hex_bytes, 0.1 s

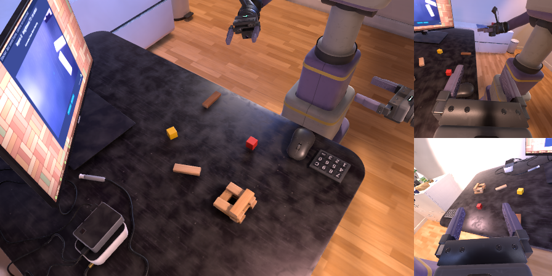R 76 524 787, -27 8 -96, -93 25 28, 68. L 348 492 517, -70 7 71, 71 1 70, 68. Camera 1459, -4 78 62, 100 5 0

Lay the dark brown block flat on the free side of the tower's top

78F87C92875779F8220007FF7FB801800800800000
